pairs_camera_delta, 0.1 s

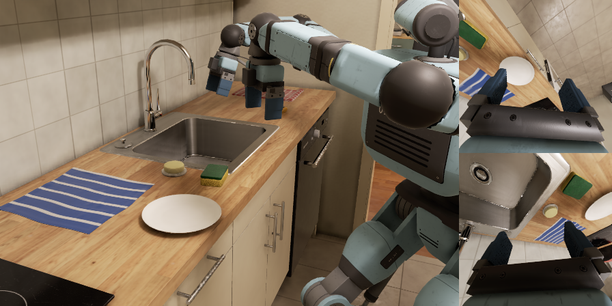R -40 -205 1454, -29 94 17, 36 27 -89, 94. L 77 -104 1036, -1 93 37, 37 34 -86, 94. Camera 1485, 1 -93 -37

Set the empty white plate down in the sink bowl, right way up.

R: position x=-33 y=+8 z=+10 rotation rx=-3.4 ry=-3.4 rz=+7.2 | L: position x=+0 y=+0 z=+0
